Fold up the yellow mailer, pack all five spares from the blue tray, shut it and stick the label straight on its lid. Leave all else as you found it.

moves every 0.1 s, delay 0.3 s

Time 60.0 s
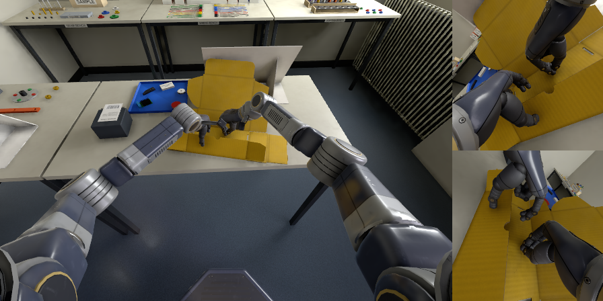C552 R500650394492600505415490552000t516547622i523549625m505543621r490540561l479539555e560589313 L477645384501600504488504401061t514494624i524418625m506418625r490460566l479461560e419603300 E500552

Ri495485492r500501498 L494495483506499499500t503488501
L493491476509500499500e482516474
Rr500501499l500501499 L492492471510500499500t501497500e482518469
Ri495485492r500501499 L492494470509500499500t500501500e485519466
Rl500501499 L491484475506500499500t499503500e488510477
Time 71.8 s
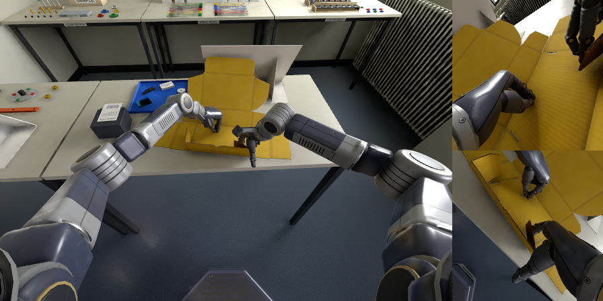C552 R518642358496597477468520593096t515488623i524609623m506607625r490541566l478540560e593586299 L488649396506600506427508433000t515459625i524450626m506450625r490460566l478461560e430591309 E500552

R494495494504502496500i501497501 Li495516492l501500498
R501492507511500494500i501495502e500490504 Lr500500497l501499498
R504490513516499495500i500495502e505490501 Lt505469482r499500497l500499498
R504490512517500498500e506496498 Ll500500498
R502490510518501501500e508503494 Lr500499497l500500498
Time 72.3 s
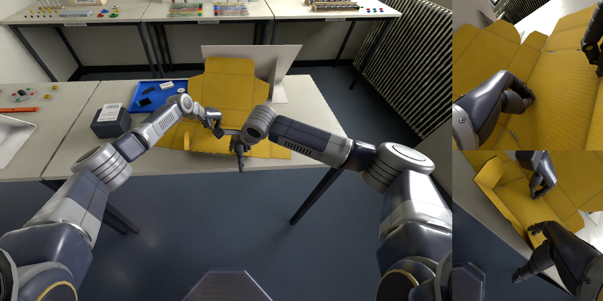C552 R509640351498597476480523595096t515488623i525609623m506606625r490541566l478540560e587585304 L487649396506600506427509433000t515455623i524452625m506453623r491460561l479461555e430592309 E500552

R500490510519502503500i499500500e508507492 Lr500499498l500499498
R499492511519502504500e506509492
R499494512518502503500 Lr500499499l500499499
R498495516515502503500 Ll500499499
R498497521513501503500 Lr500499499
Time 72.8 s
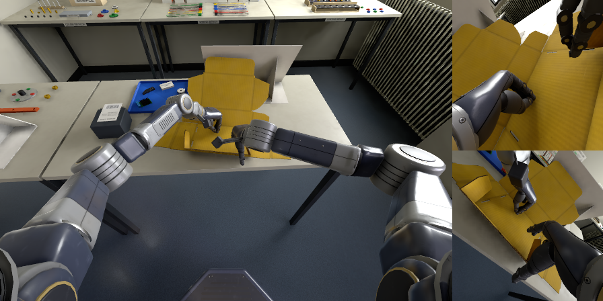C552 R510634359498599510482490598096t515488623i524605625m506606625r490541566l478540560e590584302 L487649396506600506427509433000t515455623i524452625m506453623r490459557l479459552e430592309 E500552

R499499524512502502500 Lr499499499
R500499520510502501500 Lr499499499
R508495499503500500500e508499495 Lr499499499
R518492479495498500500e521489490
R530486479489500499500e527479490
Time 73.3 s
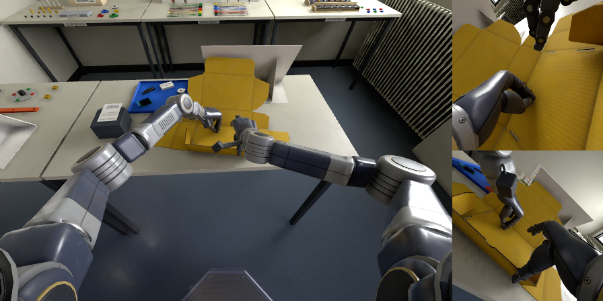C552 R509632370495593536487464592096t515487623i523605624m506606625r490541566l478540560e590590299 L487649396506600506427509433000t515455623i524452625m506453623r490458556l478458551e430592309 E500552

R540482487485503498500e528471491 Lr500499500
R546479493483505497500e526467491
R545479495483505498500e521468491
R528486497488503499500
R510495499
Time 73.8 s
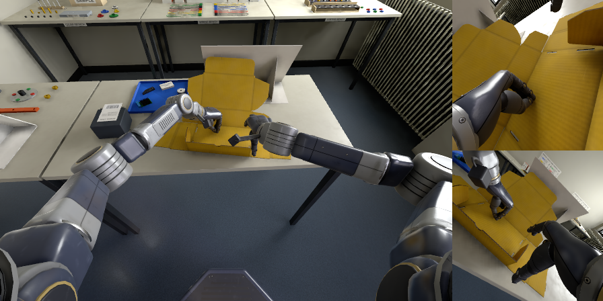C552 R524625363497598522488478597096t515488623i523605624m506606625r490541566l478540560e600583295 L487649396506600506427509433000t515455623i524452625m506453623r490457556l478458551e430592309 E500552

hold
hold
hold
hold
R500501501
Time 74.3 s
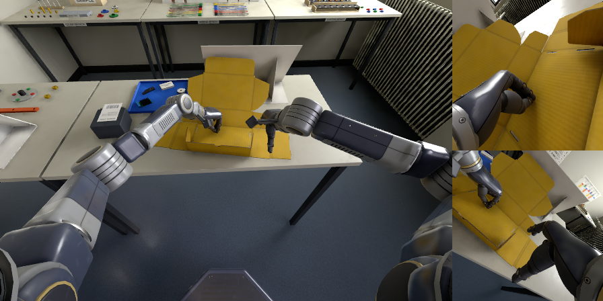C552 R534620361499600509492491599096t515488623i523606624m506606625r490541566l478540560e606574292 L487649396506600506427509433000t515455623i524452625m506453623r490457556l478458551e430592309 E500552

R500501502
R500501502
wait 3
Rt514509502i501506498m500503500r500500501
Rt545536498i501517492m500514498r500500516l500499503
Rt559566481i503530480m499523494r497519544l498504524
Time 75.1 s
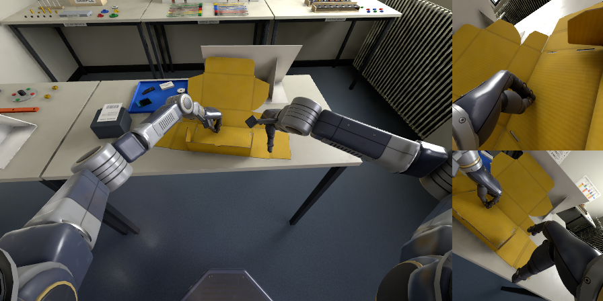C552 R534620362499600509492491599096t515488623i523606624m506606625r490541566l478540560e606574293 L487649396506600506427509433000t515455623i524452625m506453623r490457556l478458551e430592309 E500552

Rt542587461i502530478m499535485r493569550l489536544
Rt503583453m498529483r493600518l485575529
Rt481555467r496581492l484578502
Rt481525485m499507494l487549482
Rt489506499i501501499m500496504r500507494
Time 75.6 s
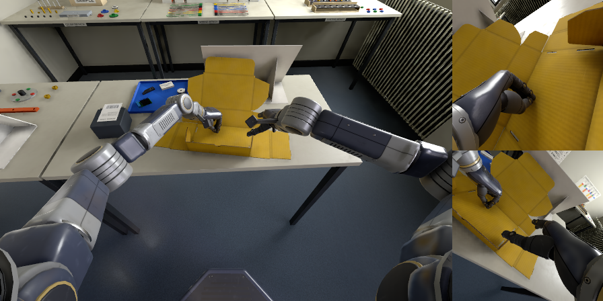C552 R534620362499600509492491599058t580563599i526634607m505637616r485579620l478556597e606574293 L487649396506600506427509433000t515455623i524452625m506453623r490457556l478458551e430592309 E500552

Rt494495509i502491507m500456520r501480512l499497502
Rt490487515i503480514m501406503r504425512l505460517
Rt482481516i503481513m501401457r507401474l514423499
Rt478483510i501482509m501438439r506425442l517425465
Ri500492503r503470448l519460451
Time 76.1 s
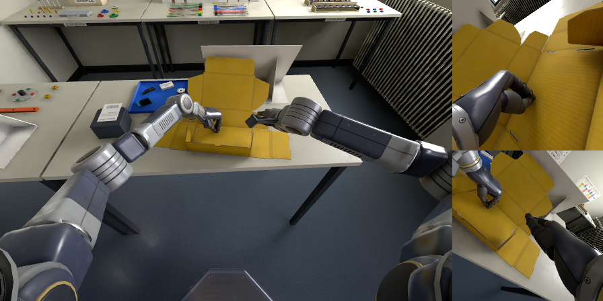C552 R534620362499600509492491599014t556598582i527632609m504623623r483627612l461618590e606574293 L487649396506600506427509433000t515455623i524452625m506453623r490457556l478458551e430592309 E500552

Rt491496501i500494501l508493467
Rt498497500i501502498m500500495r500500497l499500488
R501501501t500499500r500501495l500500497
R505504504499500502500i501505497 L501508496
R511508509498500505500i500504497 L501506494e496501498
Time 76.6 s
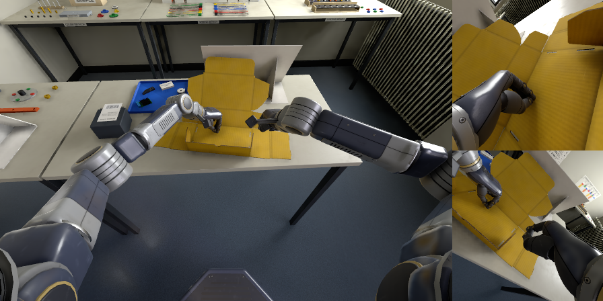C552 R534620362499600509492491599000t532580595i528605624m505540566r490537563l478537556e606574293 L487649396506600506427509433000t515455623i524452625m506453623r490457556l478458551e430592309 E500552

R519513515498500509500i500504497 L500506491e493502497
R524517518497500512500i500504497 L500506487e491504495
R526518519496500513500i501504497 L499506485
R525518519497500513500i501504497 L499506485
R525518520497500512500i501504497 L498506486
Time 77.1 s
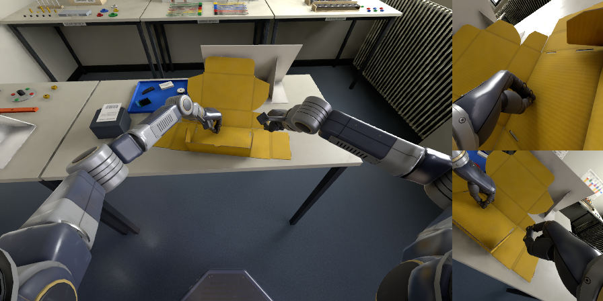C552 R539625366489599505492494600000t533578595i528606624m505540564r490538559l478537555e608577288 L487649394507600506427509433000t515455623i524452625m506453623r490457556l478458551e427592307 E500552

R525519520496500512500i500504497 L497506486
R524519519496500512500i500504497 L497506486
R522517518497500512500i500504497 L497506487
R514511511499500508500i501504497 L498507490
R505505504i501504497 L498508493
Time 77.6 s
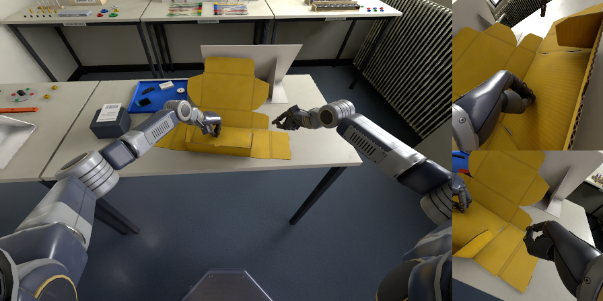C552 R552635377466594497493500600000t533578595i528606624m505540564r490538559l478537555e609585282 L487649389507600507427509433000t515455623i524452625m506453623r490457556l478458551e421594304 E500552

R500501500500500500500i501504497 L498509494
R499499499i500504497
Ri500504497e500496503
Ri500504497
Ri501504497
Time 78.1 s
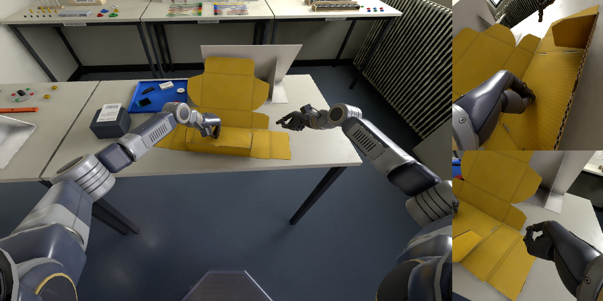C552 R557640381457590495493501600000t533578595i528606624m505540564r490538559l478537555e606591283 L486649387507600507427510433000t515453622i524452625m506453623r490457556l478458551e419595303 E500552

Ri501504497
Ri501504497
Ri501504497
R498499499i500504497
Ri500504498
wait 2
L504501494497499503500
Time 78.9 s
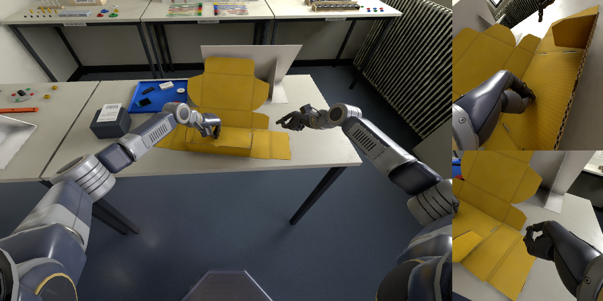C552 R557639381457590495493502600000t533578595i528606624m505540564r490538559l478537555e606590283 L486649387507599507427510433000t515453622i524452625m506453623r490457556l478458551e419595303 E500552

L510494492496497504500
L512492485495495505500
L508493476493494507500
L506496470491494509500e500487507
L505498468490494509500e503487508
L504499472492495507500
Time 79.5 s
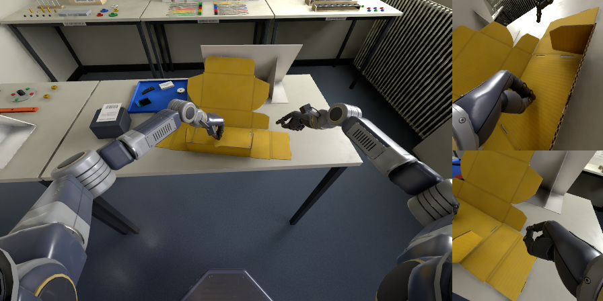C552 R557639381457590495493502600000t533578595i528606624m505540564r490538559l478537555e606590283 L489648384503600503429504430000t515453622i524452625m506453624r490457556l478458551e420592304 E500552

L502500476495497504500
L499500479
L497500480
R499499498 L497500481i493519491m498515491
L497500486
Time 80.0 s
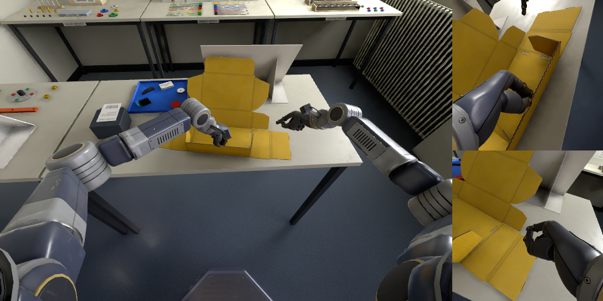C552 R557639381457590495493502600000t533578595i528606624m505540564r490538559l478537555e606590283 L492647369490599488437484424000t515453622i524452625m506453624r490457556l478458551e419588306 E500552

L498499508503502497500e498500499
L498498532507504493500t504475486i494516492m498513492e503500502
L497497544509505492500t502486494i497506496m499505496r500501501l500501501e508502503
L497498544510505492500i497507496m499506496r500501502l501501502e511504503
L497500539509505492500t504474486i495513493m499511492
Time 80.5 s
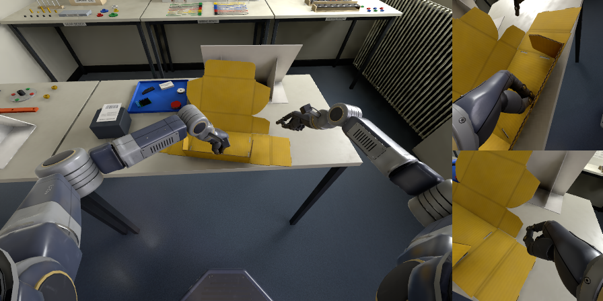C552 R557639381457590495493502600000t533578595i528606624m505540564r490538559l478537555e606590283 L491647362491599489437485424000t515454622i524453625m506453624r490457556l478458551e415590303 E500552

L497503533508504493500t504471483i495517492m499513491r500499500l501500500
L498510521t504471483m499514491r500499499
L498515509r500499498l500499499
L499511502i495517491l500499499
hold
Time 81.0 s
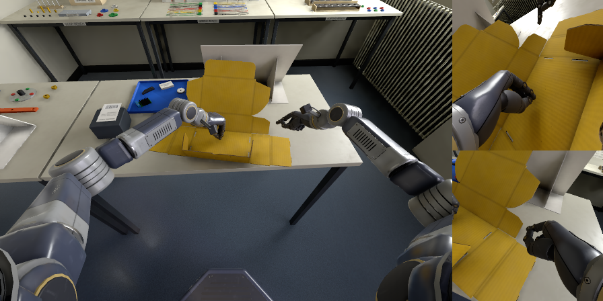C552 R557639381457590495493502600000t533578595i528606624m505540564r490538559l478537555e606590282 L490647385505600504429506429000t515451622i525452625m505453623r490458558l479459553e420592305 E500552

hold
Li495515492
R499502501
R498513503500501503500
R496524505501501506500
